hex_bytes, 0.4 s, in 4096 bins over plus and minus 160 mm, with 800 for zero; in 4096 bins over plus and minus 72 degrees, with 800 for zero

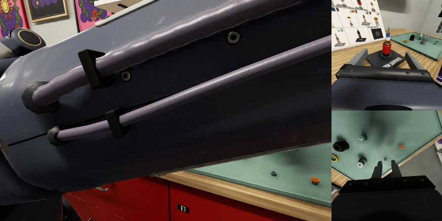R 282 190 357, -1 100 0, 48 0 -88, 26. L -114 224 584, 92 9 39, 39 0 -92, 110. Base. Camera 288, -1 29 96, 100 3 0

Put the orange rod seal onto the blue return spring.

940A5B9FC7FC8007FEBA6800800800800800800006800800800
